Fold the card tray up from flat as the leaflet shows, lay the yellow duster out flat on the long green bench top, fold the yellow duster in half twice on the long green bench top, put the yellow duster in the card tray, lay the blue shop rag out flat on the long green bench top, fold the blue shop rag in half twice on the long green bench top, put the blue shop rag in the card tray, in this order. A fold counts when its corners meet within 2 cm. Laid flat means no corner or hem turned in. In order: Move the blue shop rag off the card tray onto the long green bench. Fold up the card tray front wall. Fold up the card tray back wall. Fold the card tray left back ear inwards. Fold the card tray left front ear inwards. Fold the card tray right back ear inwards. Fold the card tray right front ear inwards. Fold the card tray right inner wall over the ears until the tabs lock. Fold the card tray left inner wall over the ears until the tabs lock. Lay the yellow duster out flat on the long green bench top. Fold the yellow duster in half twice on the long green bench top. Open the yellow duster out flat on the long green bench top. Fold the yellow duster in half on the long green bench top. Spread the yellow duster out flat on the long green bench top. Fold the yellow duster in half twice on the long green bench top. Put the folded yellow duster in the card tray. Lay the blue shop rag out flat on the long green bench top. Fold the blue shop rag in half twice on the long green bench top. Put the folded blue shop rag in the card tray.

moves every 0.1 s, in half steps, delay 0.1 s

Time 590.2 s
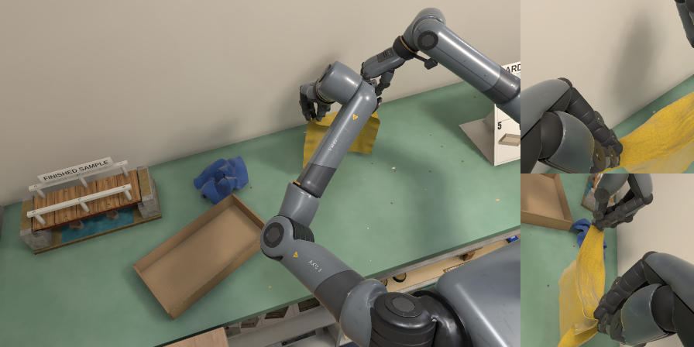C550 R564687470500600499400500502000t515547622i524555625m506549624r487548621e651673420 L525686453499600503534503406000t515461624i523454623m506447625r487452621e501689361

R500498500
L501500498
hold
hold
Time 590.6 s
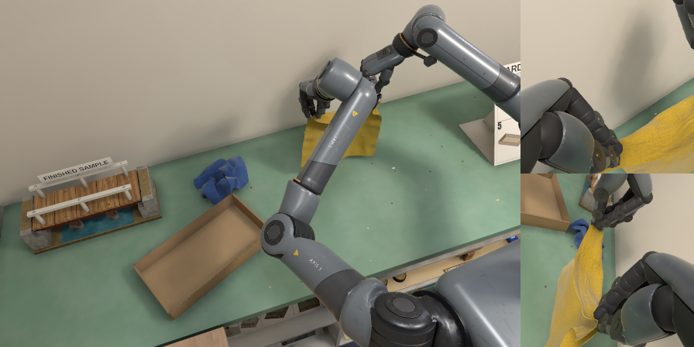C550 R564686471500600499400500503000t515547622i524555625m506549624r487548621e651673420 L525684453499600503534503406000t515461624i523454623m506447625r487452621e501688361

hold
hold
hold
hold
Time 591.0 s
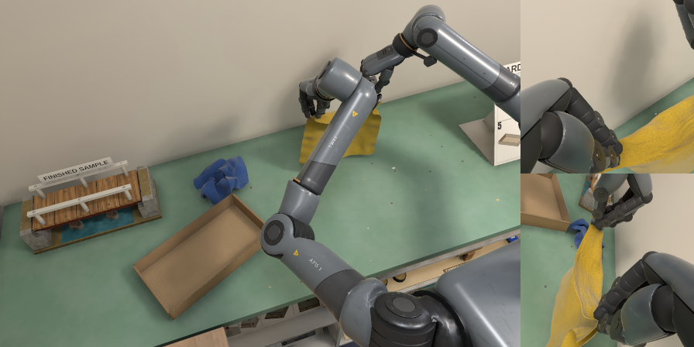C550 R564686471500600499400500503000t515547622i524555625m506549624r487548621e651673420 L525684453499600503534503406000t515461624i523454623m506447625r487452621e501688361

hold
hold
hold
hold
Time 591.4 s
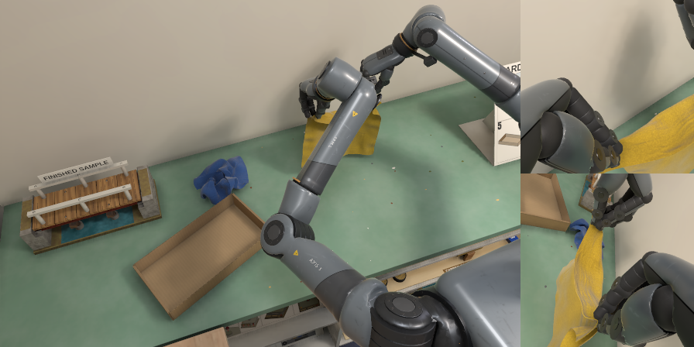C550 R564686471500600499400500503000t515547622i524555625m506549624r487548621e651673420 L525684453499600503534503406000t515461624i523454623m506447625r487452621e501688361

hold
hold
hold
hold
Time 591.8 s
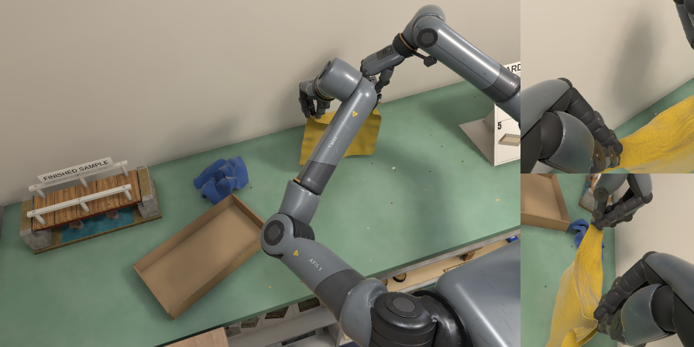C550 R564686471500600499400500503000t515547622i524555625m506549624r487548621e651673420 L525684453499600503534503406000t515461624i523454623m506447625r487452621e501688361

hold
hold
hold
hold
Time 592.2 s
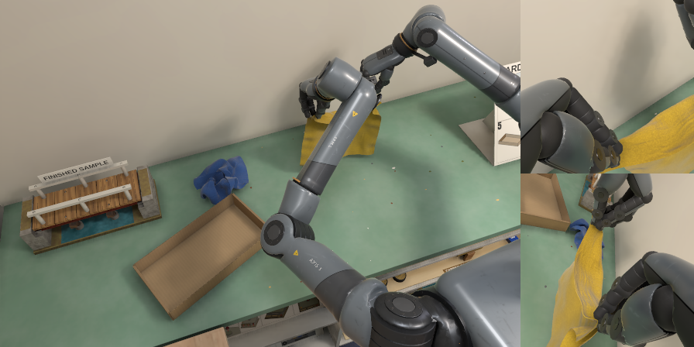C550 R564686471500600499400500503000t515547622i524555625m506549624r487548621e651673420 L525684453499600503534503406000t515461624i523454623m506447625r487452621e501688361

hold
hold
R504508495501498498500 L500508494
R509516489501496498500 L502518486
R514526482500494500500 L502528479
